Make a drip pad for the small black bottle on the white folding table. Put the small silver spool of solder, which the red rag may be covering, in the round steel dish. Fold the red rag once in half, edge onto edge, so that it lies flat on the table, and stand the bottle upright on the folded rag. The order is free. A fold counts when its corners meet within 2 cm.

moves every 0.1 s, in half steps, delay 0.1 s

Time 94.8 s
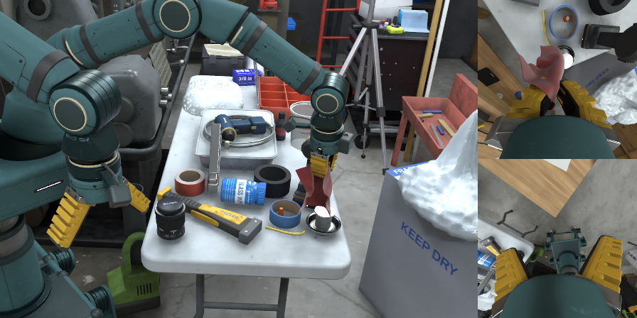C530 R455611394501600500428500431087e381529417 L555640488509599515551483584000e475557496

hold
hold
hold
hold
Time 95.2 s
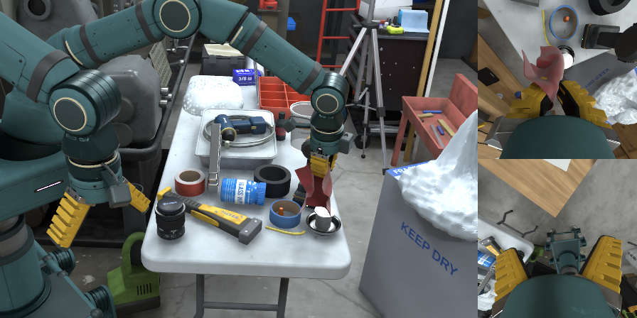C530 R455611394501600500428500431087e381529417 L555640488509599515551483584000e475557496

hold
hold
hold
hold
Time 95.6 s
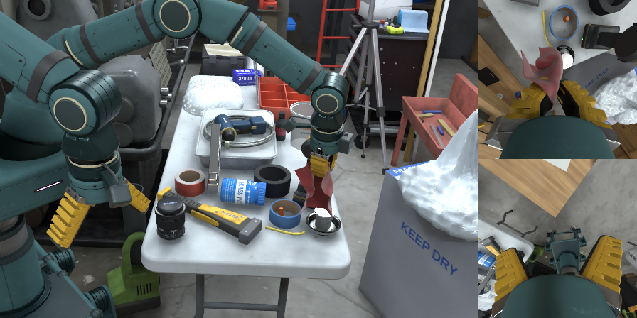C530 R455611394501600500428500431087e381529417 L555640488509599515551483584000e475557496

hold
hold
hold
hold
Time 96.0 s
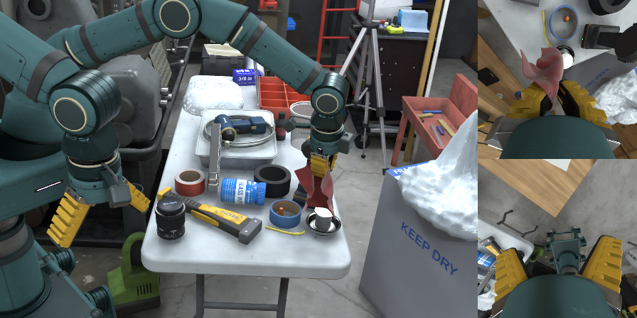C530 R455611394501600500428500431087e381529417 L555640488509599515551483584000e475557496

hold
hold
hold
hold
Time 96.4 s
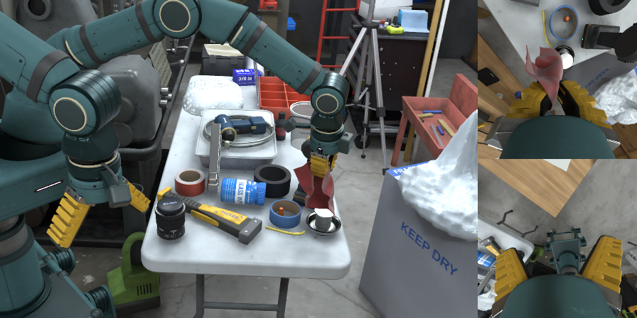C530 R455611394501600500428500431087e381529417 L555640488509599515551483584000e475557496

hold
hold
hold
hold
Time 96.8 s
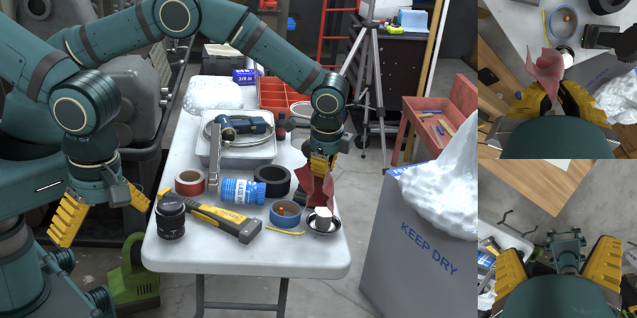C530 R455611394501600500428500431087e381529417 L555640488509599515551483584000e475557496

hold
hold
hold
hold
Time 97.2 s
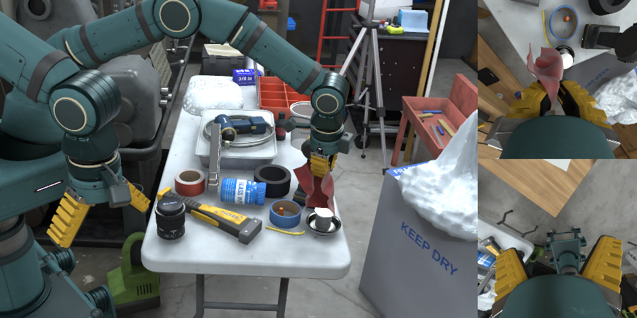C530 R455611394501600500428500431087e381529417 L555640488509599515551483584000e475557496

hold
hold
hold
hold
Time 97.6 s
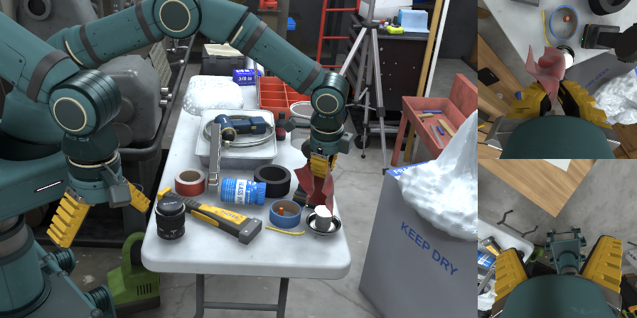C530 R455611394501600500428500431087e381529417 L555640488509599515551483584000e475557496

hold
hold
hold
hold
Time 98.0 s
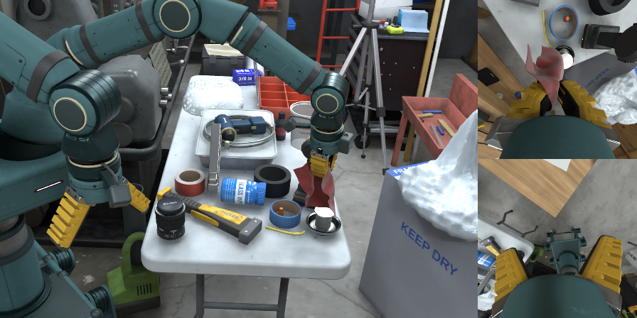C530 R455611394501600500428500431087e381529417 L555640488509599515551483584000e475557496

hold
hold
hold
hold
